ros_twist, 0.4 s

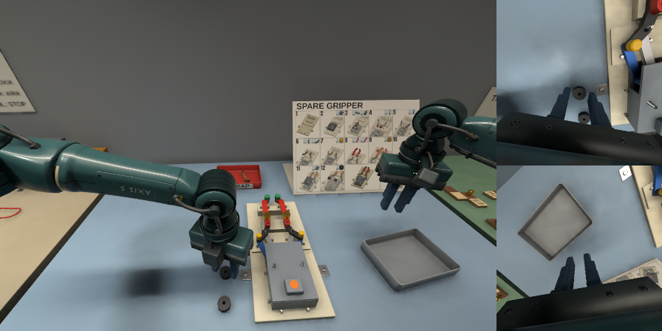R 443 -359 111, 0 0 -100, 32 95 0, 19. L 362 31 26, 0 0 -100, -39 -92 0, 34. Base. Camera 118 -5 443, 84 -5 -54, -6 -100 0

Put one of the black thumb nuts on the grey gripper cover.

right_twist: {linear: {x: 0.000, y: 0.000, z: 0.000}, angular: {x: 0.00, y: 0.00, z: 0.00}}
right_gripper: {position: 0.019}
left_twist: {linear: {x: 0.000, y: 0.000, z: -0.021}, angular: {x: 0.00, y: 0.00, z: 0.00}}
left_gripper: {position: 0.034}
cmd_vel: {linear: {x: 0.000, y: 0.000}, angular: {z: 0.000}}
